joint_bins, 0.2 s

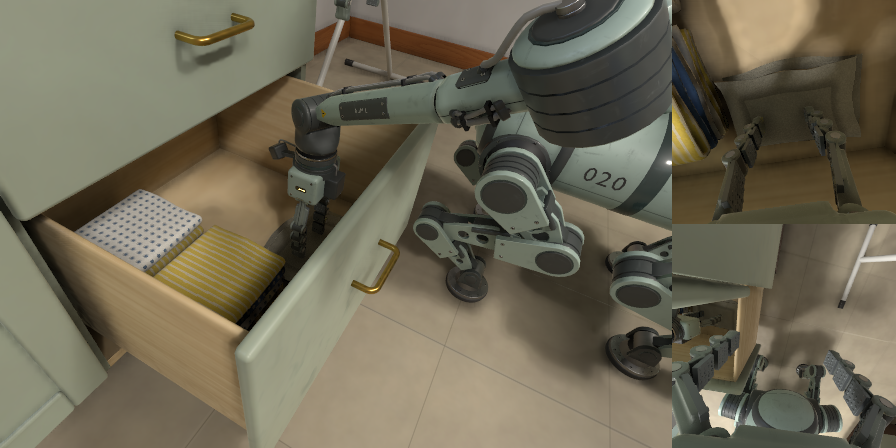R joints 74 7 -80 79 -107 95 -110, 551 73 344, 0 0 -100, 0 -100 0, 116. L joints 29 51 -62 79 57 -62 -151, 469 353 42, 0 0 -100, 2 -100 0, 60. Torso joints 38. Camera 236 795 545, 28 -67 -68, -88 -47 10

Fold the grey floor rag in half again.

128 128 128 128 128 128 128 255 130 131 129 146 125 117 140 98 128
